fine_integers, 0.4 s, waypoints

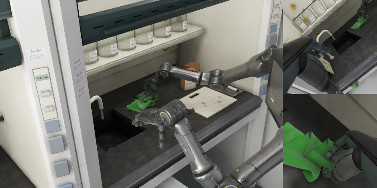R 740 -647 50, 1 -1 -100, 77 -64 1, 28, tips 18 33 148, 25 78 149, 5 79 149, -15 79 145, -33 82 130. L 686 203 344, 15 -19 -97, -55 80 -25, 114, tips 18 13 147, 25 -124 148, 5 -125 149, -15 -125 145, -33 -123 122. Camera 621 1296 1117, 8 -88 -47, -100 -7 -5
74007,-64727,5006,28351,13231,110,2811,1785,3278,14820,2471,7850,14863,453,7887,14911,-1456,7943,14464,-3305,8201,13010,68645,20257,34372,-9106,28959,-3555,11420,1792,1262,14701,2504,-12409,14842,474,-12450,14910,-1490,-12528,14465,-3339,-12297,12238

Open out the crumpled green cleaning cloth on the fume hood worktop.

74107,-64620,3141,28290,13240,153,2808,1773,3262,14828,2471,7842,14962,410,7891,14908,-1459,8012,14467,-3295,8224,13008,68621,20238,34389,-9104,28959,-3564,11420,1790,1258,14702,2510,-12407,14843,474,-12447,14911,-1495,-12528,14466,-3343,-12296,12239
